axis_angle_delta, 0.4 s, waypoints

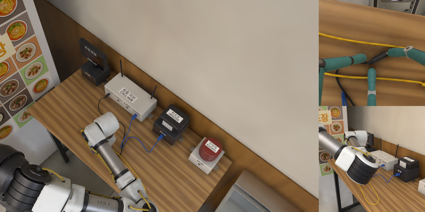R 363 -205 15, -5 8 -100, 52 86 4, 36, tips 0 -18 199, 33 19 199, -15 9 199. Base. Camera -18 -569 1335, 48 18 -86, 49 -86 10

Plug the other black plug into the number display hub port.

position: -0.1 0.1 -0.4; rotation: -0.92 -0.39 0.00 1.1; gripper: 3.7; thumb: 0.0 0.0 0.0; index: 0.2 0.1 0.1; middle: 0.0 0.0 0.0
